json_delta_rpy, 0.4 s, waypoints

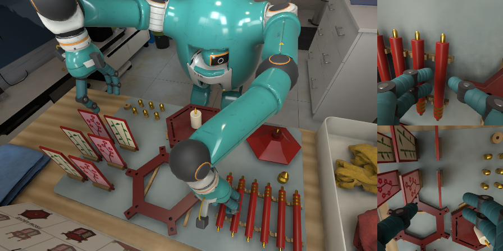R 552 -177 1020, 0 0 -100, -100 0 0, 60, tips 0 -39 145, 12 38 147, -12 38 147. L 659 178 834, -12 26 -96, 0 -96 -26, 20, tips 0 20 145, 12 -18 146, -12 -18 146. Base. Camera 848 190 1340, -62 -27 -74, -33 94 -7

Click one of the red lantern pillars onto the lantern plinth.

{"right": {"position": {"x": 0.0, "y": -0.1, "z": -0.1}, "rotation": {"roll": 0.0, "pitch": 0.0, "yaw": 0.1}, "thumb": {"thumb_x": 0.0, "thumb_y": -0.2, "thumb_z": 0.0}, "index": {"index_x": 0.0, "index_y": -0.1, "index_z": 0.1}, "middle": {"middle_x": 0.0, "middle_y": -0.1, "middle_z": 0.1}}, "left": {"position": {"x": -0.7, "y": 4.5, "z": -17.5}, "rotation": {"roll": -0.2, "pitch": -0.1, "yaw": -0.1}, "grip": 0.17, "thumb": {"thumb_x": 0.0, "thumb_y": 0.3, "thumb_z": 0.1}, "index": {"index_x": 0.0, "index_y": -0.4, "index_z": 0.1}, "middle": {"middle_x": 0.0, "middle_y": -0.4, "middle_z": 0.1}}, "base": {"forward": 0.0, "left": -0.1, "turn_left": 0.0}}
